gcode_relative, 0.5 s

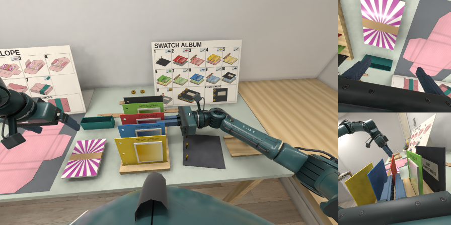R 447 -2 107, 0 100 0, 99 0 -12, 6. L 426 328 132, 31 0 -95, 0 100 0, 110. Base. Head -5 45. Camera 110 -7 490, 70 -6 -71, -8 -100 0

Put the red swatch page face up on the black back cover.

T1 G91 G1 X2.3 Y-1.2 Z14.3 A0.0 B0.0 C0.0 S0.5
